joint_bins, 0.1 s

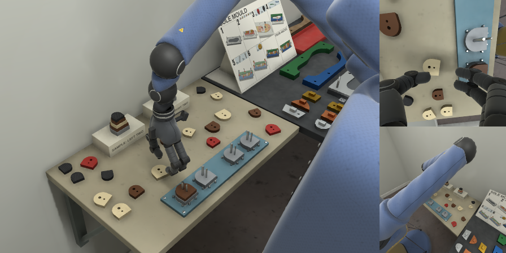R joints 115 12 -118 119 -59 12 21, 588 60 70, -2 1 -100, -99 13 2, 50, tips 0 -37 160, 15 35 162, -15 35 162. Torso joints 631. Base. Camera -119 675 967, 55 -55 -63, -71 -71 1

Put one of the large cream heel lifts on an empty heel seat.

125 129 127 125 129 125 128 84 128 128 128 128 128 128 128 128 128 128 128 128 128
